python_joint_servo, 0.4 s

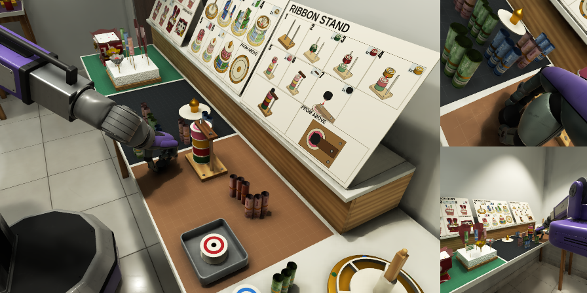R joints 42 70 85 40 -66 -93, 527 -276 19, 0 0 -100, 81 58 0, 26, tips 15 24 122, 24 64 123, 7 65 123, -8 30 72, -17 31 64. Torso joints 715. Base. Camera 444 -988 616, 27 74 -61, 94 -35 0
arm.servo_j([0.730, 1.218, 0.085, 0.697, -1.160, -1.624])
arm.gripper.move(0.026)
arm.move_thumb(0.015, 0.024, 0.122)
arm.move_index(0.024, 0.064, 0.123)
arm.move_middle(0.007, 0.065, 0.123)
arm.move_ring(-0.008, 0.030, 0.072)
arm.move_little(-0.017, 0.031, 0.064)
torso.move(0.715)
base.move(0.000, 0.000, 0.000)

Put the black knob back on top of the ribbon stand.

arm.servo_j([0.729, 1.265, 0.085, 0.682, -1.247, -1.655])
arm.gripper.move(0.011)
arm.move_thumb(0.015, 0.030, 0.121)
arm.move_index(0.023, 0.062, 0.122)
arm.move_middle(0.007, 0.062, 0.122)
arm.move_ring(-0.008, 0.029, 0.068)
arm.move_little(-0.017, 0.031, 0.063)
